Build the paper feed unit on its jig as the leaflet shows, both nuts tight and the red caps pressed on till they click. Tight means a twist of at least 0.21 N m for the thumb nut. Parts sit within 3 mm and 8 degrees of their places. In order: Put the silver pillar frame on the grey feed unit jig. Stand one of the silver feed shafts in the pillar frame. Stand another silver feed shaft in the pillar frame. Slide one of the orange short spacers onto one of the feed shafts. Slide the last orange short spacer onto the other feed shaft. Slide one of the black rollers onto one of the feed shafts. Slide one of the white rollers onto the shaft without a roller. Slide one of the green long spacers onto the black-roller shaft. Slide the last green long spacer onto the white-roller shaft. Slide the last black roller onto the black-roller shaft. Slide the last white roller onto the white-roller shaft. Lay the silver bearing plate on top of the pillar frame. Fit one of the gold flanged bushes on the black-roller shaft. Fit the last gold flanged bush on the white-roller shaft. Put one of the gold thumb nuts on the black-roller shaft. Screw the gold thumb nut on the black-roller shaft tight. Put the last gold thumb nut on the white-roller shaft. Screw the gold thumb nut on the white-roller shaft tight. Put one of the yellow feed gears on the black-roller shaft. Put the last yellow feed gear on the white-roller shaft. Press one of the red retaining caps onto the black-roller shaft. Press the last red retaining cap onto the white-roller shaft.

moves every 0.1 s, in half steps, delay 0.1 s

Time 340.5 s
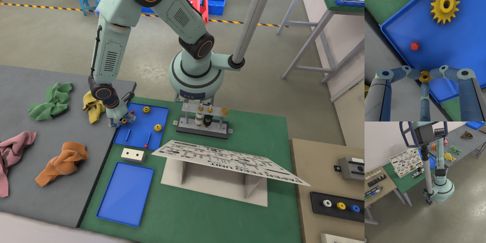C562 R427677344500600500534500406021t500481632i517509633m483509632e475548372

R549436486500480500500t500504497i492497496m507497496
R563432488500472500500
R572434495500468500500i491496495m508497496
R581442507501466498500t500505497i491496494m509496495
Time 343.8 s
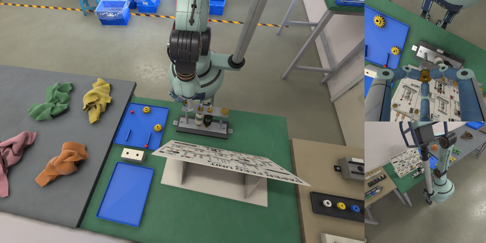C562 R501638342500600500596500472021t500482632i517509633m483509633e512529415

R500514500
R500512500i492498495
R500510500
hold
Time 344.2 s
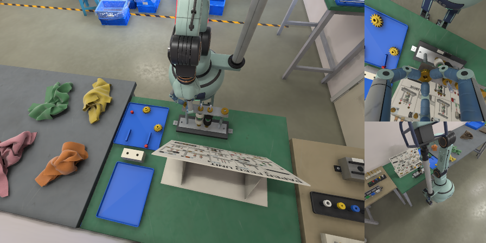C562 R501641341500600500596500472021t500482632i516509633m483510633e512529413

Rt500504497i490496494m508496495
Rt500505497m509495495
Ri489496494m510495495
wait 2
R500506500t500503499i494498497m505497498
R500506503t500500499i499500500m501500500
Rt500498500i502501500m498501500
Rt500495500i504502500m496502500
Rt500493501i507504501m494504501
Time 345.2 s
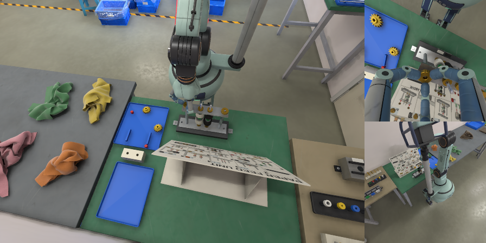C562 R502641342500600500596500472023t500481631i517509632m482510632e512530413

R500504500t500494501m493504501
Rm496503500
Rm499501500
Rt500499500
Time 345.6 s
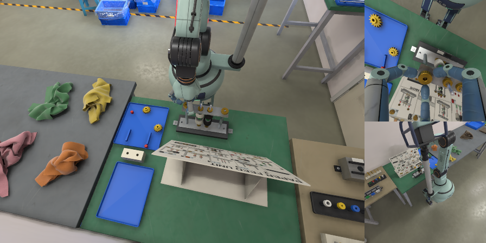C562 R502642342500600500596500472037t500474633i523513633m476514632e512530413

hold
R500486500
R499462502
R499446502
R500446500
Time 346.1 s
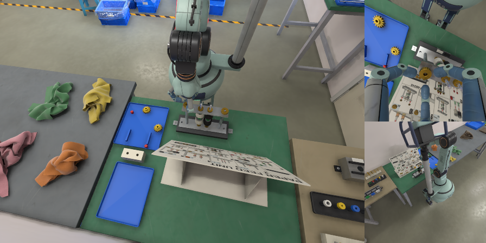C562 R501636342500600500596500472037t500474632i523513633m477514632e512530415

R500462500
R500482500
hold
hold
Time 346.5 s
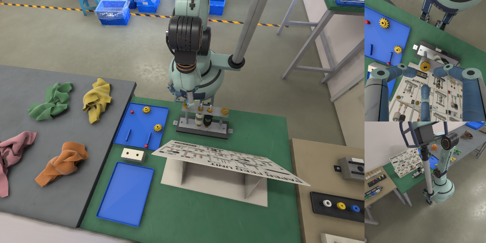C562 R501630342500600500596500472037t500474632i523513633m477514632e513530420

hold
Rt500498502i502501501m498501502
Rt500486510i512507510m488506510
Rt500472515i529517516m471517516
Rt500458513i539523513m461522513
Rt500461505i535521504m464521504
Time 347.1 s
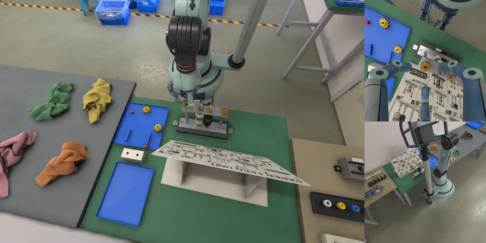C562 R501630342500600500596500472078t500454645i541524646m459524646e513530420

Rt500473499i523513498m477513498
Rt500485497
hold
hold
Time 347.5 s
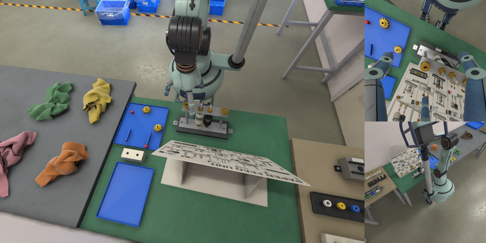C562 R501630342500600500596500472142t500419647i570540647m429541647e513530420

hold
Rt500508501i494497500m506496500
Rt500514500i490494500m511494500
Ri490495500m510494500
